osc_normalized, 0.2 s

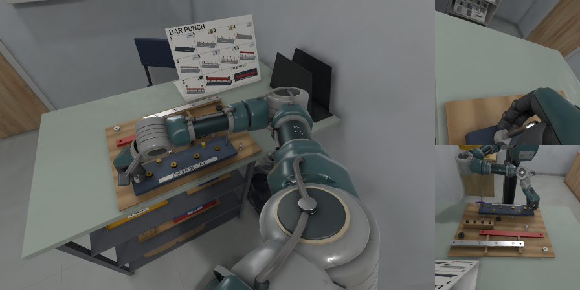R 488 -125 843, 0 0 -100, 91 42 0, 13, tips 14 34 124, 24 61 125, 5 61 125, -10 43 56, -22 42 51. Base. Camera 104 -62 1347, 43 -48 -76, -75 -67 0

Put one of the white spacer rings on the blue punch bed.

[0.000, 0.000, -0.005, 0.002, 0.003, 0.014, 0.77, 0.000, -0.081, 0.025, 0.007, 0.050, 0.013, 0.000, 0.044, 0.013, 0.000, 0.000, 0.000, 0.000, 0.000, 0.000, 0.000, 0.000, 0.000]
